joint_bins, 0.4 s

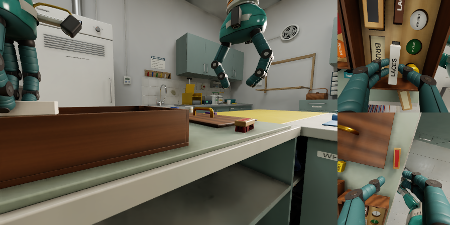R joints 128 80 -72 112 -68 100 24, 455 -211 987, 0 0 -100, -77 -64 0, 37, tips 0 -28 146, 12 26 146, -12 26 146. L joints 117 76 -60 129 -69 98 -74, 384 172 942, 0 1 -100, -91 -41 0, 15, tips 0 16 145, 12 -16 147, -12 -16 146. Torso joints 354. Base. Camera 182 -13 940, 99 -14 -9, -14 -99 0

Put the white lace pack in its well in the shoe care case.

126 128 127 129 127 127 128 74 128 128 128 128 128 128 128 128 128 117 127 119 137 112 115 131 1 128 128 128 128 128 128 128 128 128 130 128 128 128
